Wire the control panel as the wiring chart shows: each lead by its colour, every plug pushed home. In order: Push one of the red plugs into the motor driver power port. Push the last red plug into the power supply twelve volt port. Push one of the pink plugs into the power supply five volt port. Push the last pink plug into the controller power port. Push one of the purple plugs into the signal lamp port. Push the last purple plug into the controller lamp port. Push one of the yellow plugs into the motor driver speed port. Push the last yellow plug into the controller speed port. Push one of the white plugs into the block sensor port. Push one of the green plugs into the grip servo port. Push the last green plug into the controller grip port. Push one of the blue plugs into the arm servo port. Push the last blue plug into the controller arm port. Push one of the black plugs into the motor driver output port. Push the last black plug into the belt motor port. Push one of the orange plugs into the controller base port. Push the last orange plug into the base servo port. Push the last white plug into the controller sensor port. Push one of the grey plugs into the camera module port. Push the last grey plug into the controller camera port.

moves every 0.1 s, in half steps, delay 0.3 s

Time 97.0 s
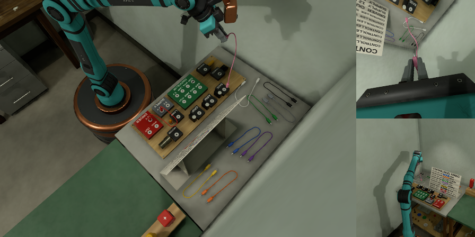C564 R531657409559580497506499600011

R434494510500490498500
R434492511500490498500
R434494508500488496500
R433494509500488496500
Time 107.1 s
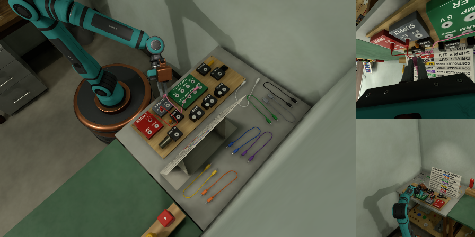C564 R467730393516556419592521532011

R503520497487496477500
R503520497490496480500
R503518497492496485500
R503516499496496488500
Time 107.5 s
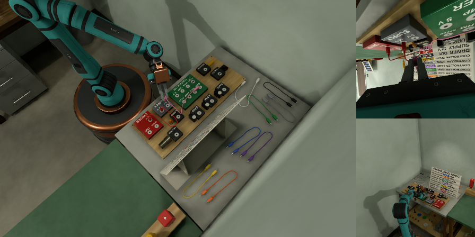C564 R468734391525543413595509531011

R500514500498496493500
R500512500499498496500
R498508499
R500504500
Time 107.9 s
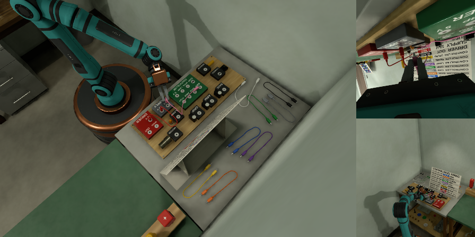C564 R469737391530537412594502533011

hold
hold
hold
R497502501498500499500
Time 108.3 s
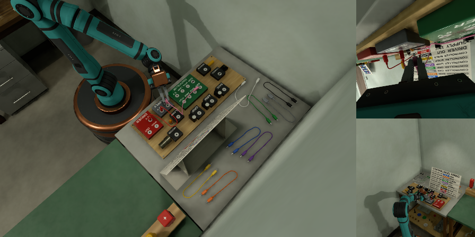C564 R469740391532537412594500534011

R497506501
R497510501
R500510500
R500508500498500499500
R500508500
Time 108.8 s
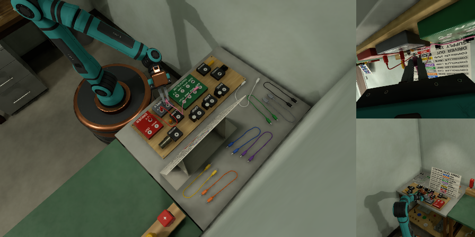C564 R469740391532536412594500534011

R497506501
R497506501
R497504501
R499504502
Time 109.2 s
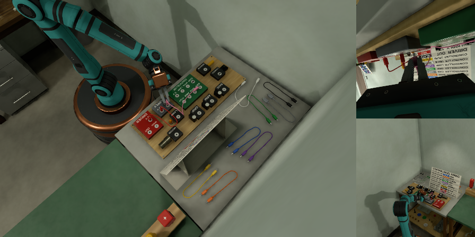C564 R469742390532535412594500534011

R498504499
R498504499
hold
hold
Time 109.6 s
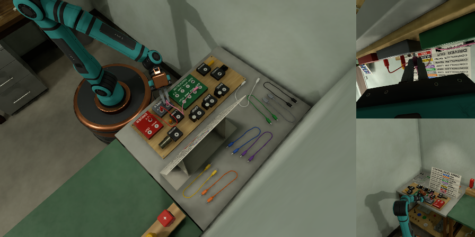C564 R469744391532535412594500534011

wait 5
R498502499
R498504499
R497506501
R497508501
R498508499
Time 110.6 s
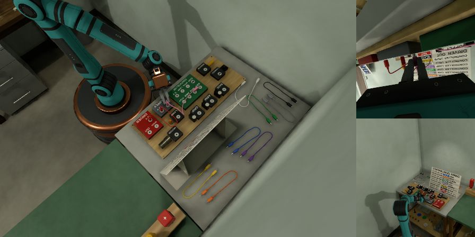C564 R469744391532535412594500534011

R498510499502500501500
R498510499
R498510499
R497508501
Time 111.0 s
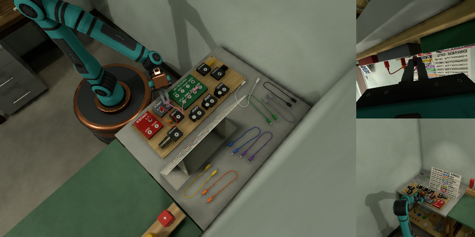C564 R469745391532534412594500534011

R497508501
hold
hold
hold
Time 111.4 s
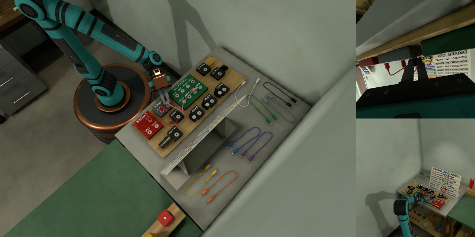C564 R469746391532534412594500534011

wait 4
R499506502
R499504502
R499502502
R499498502
R499496502
R499494502
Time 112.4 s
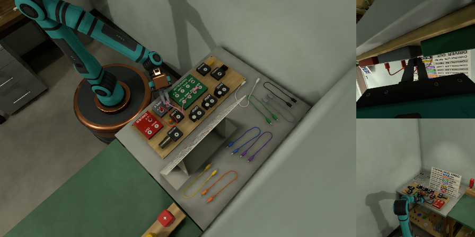C564 R469746391532534412594500534011

hold
hold
hold
hold
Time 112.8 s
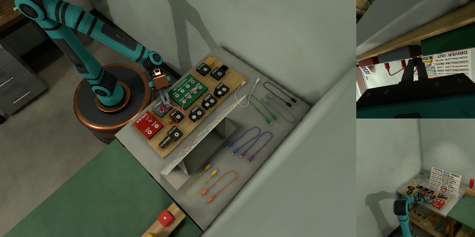C564 R469746391532536412594500534011

hold
hold
hold
R499496502
R499498502499500497514
R499498502499500497513
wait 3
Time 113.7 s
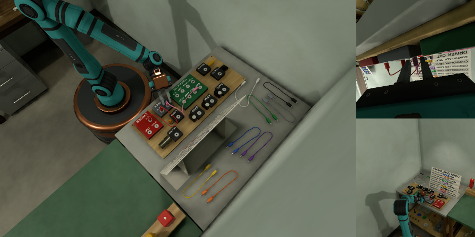C564 R469746391532535412594500534025

hold
R497494503
R495490507
R495482513
R494478517
R493472519
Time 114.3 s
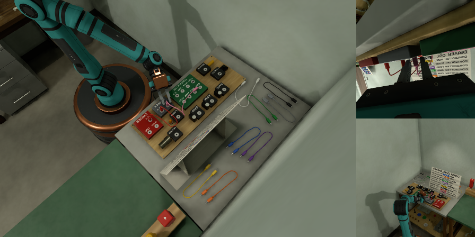C564 R469746391532535412594499534024

R491470518
R491470518
R491474518
R493478514
